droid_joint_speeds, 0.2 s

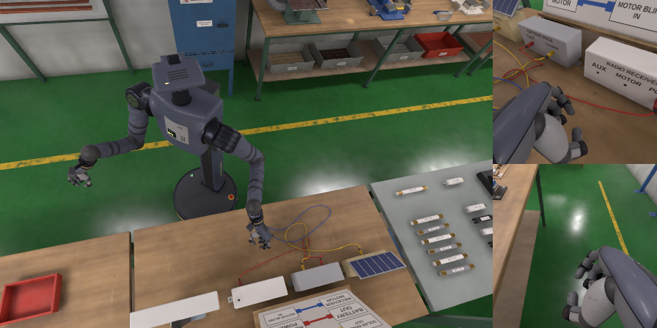R joints 13 13 1 125 -8 -108 75, 502 -308 174, 35 26 -90, 34 -93 -14, 11, tips 17 29 106, 18 66 108, 6 44 74, -10 40 66, -22 39 60. L joints -30 17 41 125 9 -73 87, 313 550 81, 53 -5 -84, 9 -99 12, 11, tips 17 -29 106, 17 -66 108, 7 -43 74, -10 -40 66, -21 -39 60. Torso joints 811. Base. Camera 586 526 1310, -46 -17 -87, -48 87 8

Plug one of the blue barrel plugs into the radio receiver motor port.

[0.02, 0.00, 0.00, 0.01, 0.00, -0.03, -0.01, 0.88, 0.000, 0.000, 0.000, 0.000, 0.000, 0.000, 0.000, 0.000, 0.000, 0.000, 0.000, 0.000, 0.000, 0.000, 0.000, -0.83, 0.08, 0.31, -0.01, 0.69, 0.90, -0.59, 0.88, 0.000, 0.000, 0.000, 0.000, 0.000, 0.000, 0.000, 0.000, 0.000, 0.000, 0.000, 0.000, 0.000, 0.000, 0.000, -0.007, 0.000, 0.000, 0.00]
